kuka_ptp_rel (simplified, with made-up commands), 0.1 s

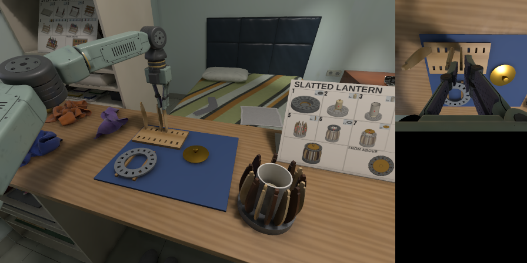R joints -25 107 93 56 74 97 -25, 877 -46 940, 0 0 -100, -11 -99 0, 12. Torso joints 617. Base. Camera 231 -313 1265, 81 16 -57, 17 -98 -2

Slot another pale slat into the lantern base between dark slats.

PTP_REL {A1 0.05, A2 -0.09, A3 0.05, A4 -0.03, A5 0.05, A6 -0.08, A7 0.00}
GRIP(0.0)
